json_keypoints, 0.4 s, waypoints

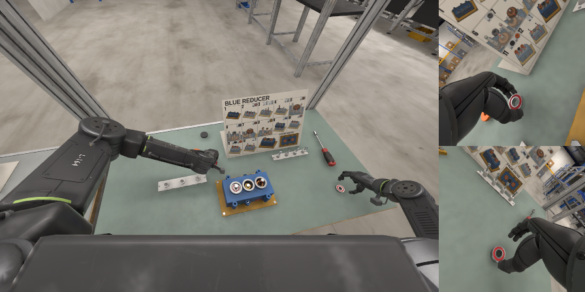R 343 -566 912, 0 0 -100, 98 21 0, 48, tips 12 8 104, 20 69 106, 5 70 105, -8 33 56, -18 33 50. L 461 26 902, 0 0 -100, -97 26 0, 29, tips 13 -18 104, 20 -60 105, 5 -59 105, -8 -34 51, -17 -33 46. Base. Head 0 56. Camera 124 -2 1549, 56 0 -83, 0 -100 0
{"right": {"points": [343.2, -566.0, 1031.8, 309.9, -572.8, 911.8, 376.8, -558.4, 911.9], "thumb": [12.2, 8.4, 104.4], "index": [19.8, 69.5, 105.7], "middle": [5.1, 69.6, 104.9], "ring": [-8.0, 33.4, 55.5], "little": [-18.2, 33.1, 49.9]}, "left": {"points": [461.0, 26.1, 1022.2, 437.6, 32.3, 902.1, 484.9, 19.7, 902.3], "thumb": [12.6, -18.0, 104.2], "index": [19.8, -59.8, 105.4], "middle": [5.1, -59.5, 105.0], "ring": [-8.2, -33.7, 51.2], "little": [-17.5, -33.1, 46.2]}, "base": [0.0, 0.0, 0.000], "head": [0.000, 0.976]}

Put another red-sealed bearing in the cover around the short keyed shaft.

{"right": {"points": [343.3, -565.7, 1032.1, 309.7, -572.5, 912.0, 377.1, -558.1, 912.1], "thumb": [12.1, 8.1, 104.4], "index": [19.8, 69.3, 105.7], "little": [-18.0, 33.1, 49.4]}, "left": {"points": [460.6, 25.9, 1028.6, 444.6, 30.2, 908.6, 477.8, 21.3, 908.7], "thumb": [12.6, -30.0, 102.2], "index": [18.9, -54.0, 104.4], "middle": [5.1, -54.5, 103.9], "ring": [-8.2, -33.6, 48.6], "little": [-17.7, -34.1, 43.5]}, "base": [0.0, -0.1, 0.000], "head": [-0.002, 0.976]}
